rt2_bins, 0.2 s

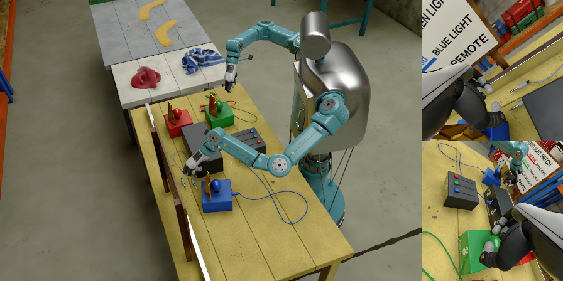R 439 -197 988, 0 0 -100, 42 91 0, 11, tips 18 28 106, 17 65 108, 6 44 74. L 645 265 901, 1 -3 -100, -90 -44 0, 11, tips 17 -28 107, 18 -65 108, 6 -43 71. Base. Camera 567 1312 2159, 0 -70 -71, -100 6 -6

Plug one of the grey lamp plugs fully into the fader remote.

0 128 128 128 128 128 128 226 128 128 128 128 128 128 128 128 128 128 128 129 128 128 128 224 128 128 128 128 128 128 128 128 128 128 128 128
